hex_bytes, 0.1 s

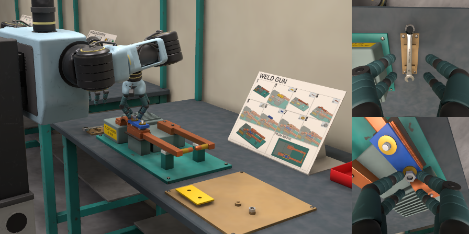R -146 478 1727, 0 99 17, -100 0 2, 20, tips 18 -18 131, 19 18 131, -19 18 131, -19 -18 131. L -319 481 1945, 1 100 4, -54 -3 84, 49, tips 19 33 131, 19 -32 131, -19 -32 131, -19 33 131. Base. Camera 611, 0 27 96, 100 -1 0

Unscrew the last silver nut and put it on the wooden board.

7FE7E17FE8537FE9EDE258007FB80D80080680F80082081A8007F980F8008008008008008008EC800800800800800800800800800800800800800800800
